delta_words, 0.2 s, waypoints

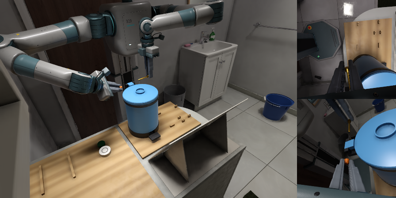R -176 412 726, 36 54 76, 41 64 -65, 13. L -14 393 828, 1 100 -1, 60 -1 -80, 12. Base. Camera 655, -3 56 83, 100 5 0

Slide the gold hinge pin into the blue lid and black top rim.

R right 0 close 13 L left 15 down 16 near 2 cw 4 close 12 B500500500
